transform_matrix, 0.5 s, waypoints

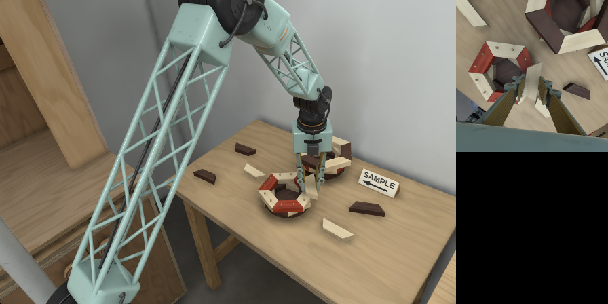R 797 20 105, 0 0 -100, 63 -78 0, 36. Base. Camera 44 -459 927, 52 62 -60, 70 -71 -13
matrix: 0.778 0.629 0.001 0.797 0.629 -0.778 -0.002 0.020 0.000 0.002 -1.000 0.105; gripper: 0.036
base: 0.000 0.000 0.000

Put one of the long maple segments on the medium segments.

matrix: 0.778 0.629 0.003 0.797 0.629 -0.778 -0.002 0.020 0.001 0.003 -1.000 0.103; gripper: 0.053
